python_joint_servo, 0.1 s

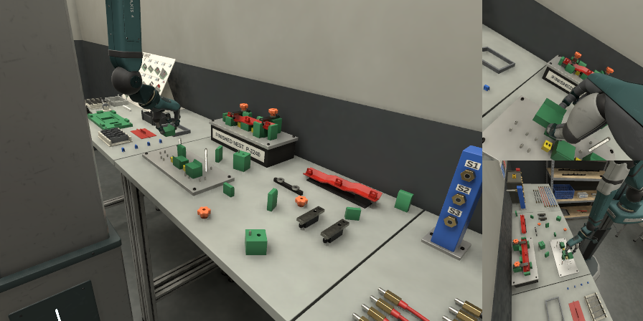R joints 74 51 133 -52 20, 212 -424 114, 25 -14 -96, 1 -99 14, 18, tips 16 24 124, 15 68 125, 7 45 63. Torso joints 855. Base. Camera -683 -9 445, 71 -57 -42, -62 -79 3
arm.servo_j([1.283, 0.894, 2.329, -0.905, 0.346])
arm.gripper.move(0.018)
arm.move_thumb(0.016, 0.024, 0.124)
arm.move_index(0.015, 0.068, 0.125)
arm.move_middle(0.007, 0.045, 0.063)
torso.move(0.855)
base.move(0.000, 0.000, 0.000)

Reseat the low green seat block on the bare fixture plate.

arm.servo_j([1.268, 0.955, 2.291, -0.928, 0.343])
arm.gripper.move(0.003)
arm.move_thumb(0.017, 0.043, 0.119)
arm.move_index(0.018, 0.050, 0.119)
base.move(0.000, 0.000, -0.001)
